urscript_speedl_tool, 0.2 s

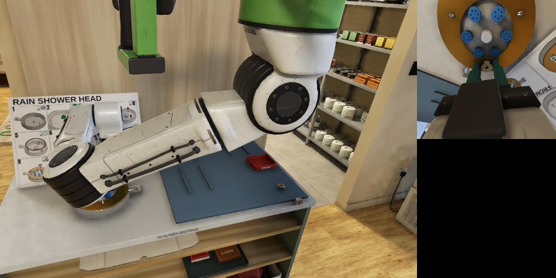R -267 552 737, 0 100 0, -90 0 44, 31. Base. Camera 1463, 3 47 88, 100 -7 0

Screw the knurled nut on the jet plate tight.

speedl(in_tool([0.000, 0.001, 0.002, 0.00, 0.00, 0.00]), a=5)
rq_move(214)
set_base([0.000, 0.000, 0.00])
